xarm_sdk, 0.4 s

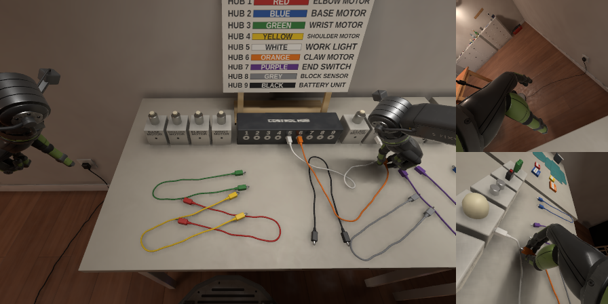R 467 -469 30, 4 -1 -100, -14 -99 0, 5, tips 14 35 124, 24 56 126, 5 55 125, -10 42 56, -22 42 51. L 383 425 147, 3 0 -100, -1 -100 0, 96, tips 15 12 123, 23 -106 124, 6 -106 125, -10 -40 66, -21 -39 60. Base. Head 0 52. Camera 98 0 551, 62 0 -79, 0 -100 0
right.set_servo_cartesian([466.6, -468.8, 30.5, 180.0, -2.4, -7.8])
right.set_gripper_position(48)
right.move_thumb(13.9, 35.0, 124.4)
right.move_index(24.2, 55.8, 125.7)
right.move_middle(5.3, 55.1, 124.9)
right.move_ring(-9.8, 42.4, 55.9)
right.move_little(-22.1, 42.1, 50.8)
left.set_servo_cartesian([382.8, 425.5, 147.3, -180.0, -1.8, -0.6])
left.set_gripper_position(850)
left.move_thumb(15.1, 12.3, 123.0)
left.move_index(23.3, -105.6, 124.3)
left.move_middle(6.0, -106.1, 125.3)
left.move_ring(-9.8, -39.8, 66.1)
left.move_little(-21.5, -39.0, 59.9)
base.move(0.0, 0.0, 0.0)
head.move(0.0, 51.9)

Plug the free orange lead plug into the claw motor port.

right.set_servo_cartesian([451.2, -440.2, 82.9, 180.2, -5.9, 2.0])
right.set_gripper_position(0)
right.move_thumb(18.3, 64.2, 111.3)
right.move_index(20.5, 41.0, 119.8)
right.move_middle(5.0, 42.3, 118.5)
right.move_ring(-9.9, 41.9, 56.0)
right.move_little(-21.8, 42.2, 50.6)
left.set_servo_cartesian([382.0, 425.6, 147.6, -180.0, -1.8, -0.6])
left.move_thumb(15.0, 11.9, 123.1)
left.move_index(23.1, -105.6, 124.3)
left.move_ring(-9.8, -39.9, 65.9)
left.move_little(-21.3, -39.0, 59.8)
base.move(0.1, -0.1, 0.0)
